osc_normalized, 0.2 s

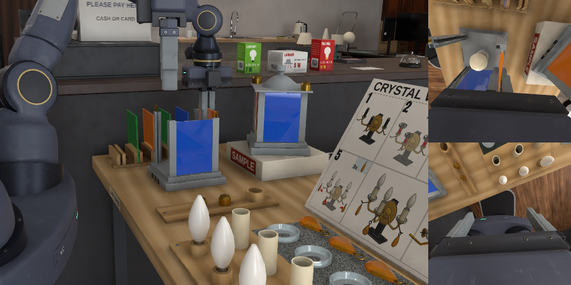R 344 -54 294, 0 0 -100, 0 -100 0, 110. L 447 336 150, 0 0 -100, 96 29 0, 4. Base. Camera 321 -772 382, 13 96 -26, 99 -12 2

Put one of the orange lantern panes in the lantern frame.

[0.000, 0.000, 0.000, 0.000, 0.000, 0.000, -1.00, 0.000, 0.000, -0.070, 0.000, -0.005, -0.002, 1.00, 0.000, 0.000, 0.000]
